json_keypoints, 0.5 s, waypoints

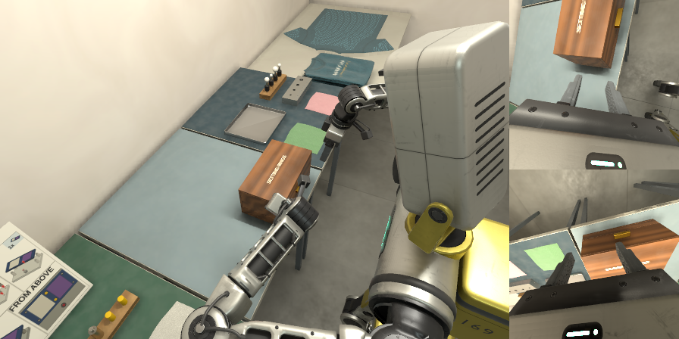R 333 -350 207, 21 1 -98, -3 100 0, 77. L 370 -65 195, 43 -44 -79, -88 -2 -47, 44. Base. Camera 159 388 910, 36 -58 -73, -88 -47 -6
{"right": {"points": [307.1, -351.3, 324.0, 333.8, -398.6, 206.5, 331.3, -301.7, 206.9]}, "left": {"points": [318.5, -12.5, 289.6, 341.7, -65.9, 179.8, 398.4, -64.7, 210.1]}, "base": [0.0, 0.0, 0.000]}

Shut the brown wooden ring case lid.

{"right": {"points": [306.8, -352.9, 325.0, 333.3, -400.5, 207.6, 330.9, -303.6, 207.8]}, "left": {"points": [318.5, -12.5, 289.6, 341.6, -65.8, 179.8, 398.6, -64.6, 210.2]}}
